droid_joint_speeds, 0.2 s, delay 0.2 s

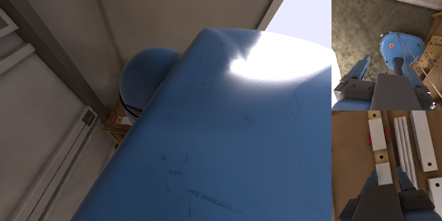R joints 85 16 99 30 -108 -75, 225 -657 878, 48 -2 -88, 1 -100 3, 57. L joints 3 -44 141 0 -97 -3, 174 220 805, 0 0 -100, 0 -100 0, 94. Torso joints 648. Base. Head -80 56. Camera 43 -69 1562, 10 -55 -83, -98 -18 0

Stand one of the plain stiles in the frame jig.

[0.16, 0.47, -0.65, -0.25, 0.05, -0.31, 0.40, 0.04, 0.00, 0.00, 0.00, 0.00, -0.04, 0.00, 0.000, 0.000, 0.000, 0.00, 0.00, 0.00]
